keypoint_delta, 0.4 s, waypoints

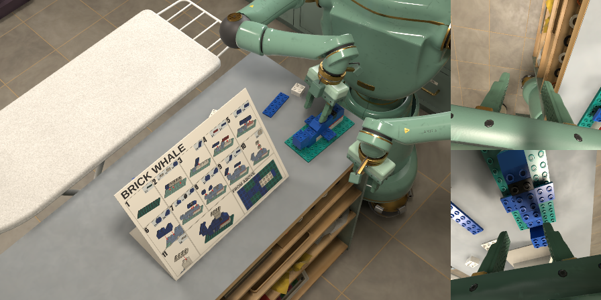R 147 1229 925, -25 95 -16, 59 2 -81, 51. L 259 1264 719, 1 100 0, -65 0 76, 48. Base. Camera 2179, -7 83 55, 100 8 0

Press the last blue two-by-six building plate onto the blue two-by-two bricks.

R452491527537507604494507462 L500500500 B500500500
